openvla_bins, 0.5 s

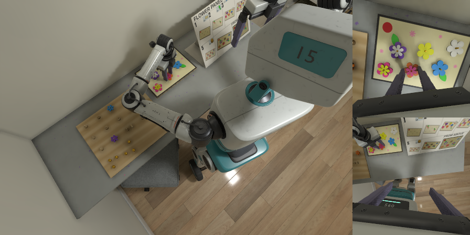R 288 -316 708, 2 35 94, 90 -41 13, 128. L -48 -247 1055, 2 35 94, 48 -82 30, 44. Base. Camera 930, -2 -35 -94

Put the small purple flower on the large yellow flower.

128 128 128 128 128 128 255 112 138 96 127 127 124 88 128 128 128
